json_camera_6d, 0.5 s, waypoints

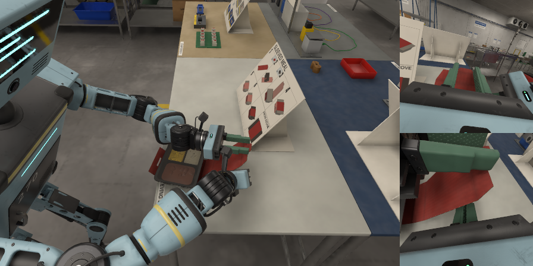R 127 130 774, 45 -3 89, 88 -16 -45, 3. L 140 38 747, 97 11 -22, -23 68 -69, 35. Base. Camera 1593, 1 -71 -70
{"right": {"position": [0.127, 0.130, 0.774], "rotation": [-0.158, -0.986, 0.045, 0.879, -0.161, -0.449], "gripper": 0.003}, "left": {"position": [0.140, 0.038, 0.747], "rotation": [-0.074, -0.721, -0.689, -0.229, 0.685, -0.692], "gripper": 0.035}, "base": [0.000, 0.000, 0.000]}

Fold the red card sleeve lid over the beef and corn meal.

{"right": {"position": [0.127, 0.130, 0.775], "rotation": [-0.158, -0.986, 0.045, 0.879, -0.161, -0.449], "gripper": 0.007}, "left": {"position": [0.140, 0.038, 0.747], "rotation": [-0.073, -0.721, -0.690, -0.230, 0.685, -0.692], "gripper": 0.050}, "base": [0.000, 0.000, 0.000]}
